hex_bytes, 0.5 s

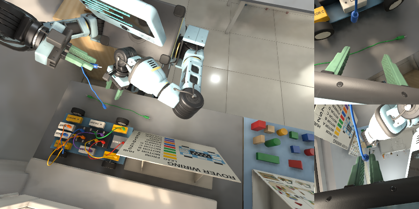R -180 410 303, 82 55 -17, 21 0 98, 12. L -182 717 366, -39 86 -34, -65 0 76, 65. Base. Camera 1565, 4 92 39, 100 -5 0

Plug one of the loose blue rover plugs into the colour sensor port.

800800800800800800FFF800800800800800800687800800800
